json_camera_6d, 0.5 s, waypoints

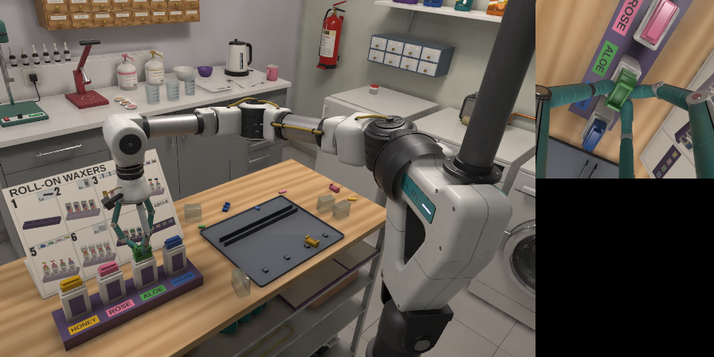R -322 173 984, -3 89 44, -62 -37 70, 16, tips 0 -20 199, 7 8 198, -10 9 198. Base. Camera 811, 6 -87 -49
{"arm": {"position": [-0.322, 0.173, 0.984], "rotation": [-0.787, 0.250, -0.564, -0.616, -0.369, 0.696], "gripper": 0.016, "thumb": [0.000, -0.020, 0.199], "index": [0.007, 0.008, 0.198], "middle": [-0.010, 0.009, 0.198]}, "base": [0.000, 0.000, 0.000]}

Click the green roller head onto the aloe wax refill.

{"arm": {"position": [-0.322, 0.175, 0.985], "rotation": [-0.787, 0.252, -0.563, -0.616, -0.370, 0.696], "gripper": 0.001, "thumb": [0.000, -0.009, 0.196], "index": [0.002, 0.001, 0.195], "middle": [-0.004, 0.002, 0.195]}, "base": [0.000, 0.000, 0.000]}
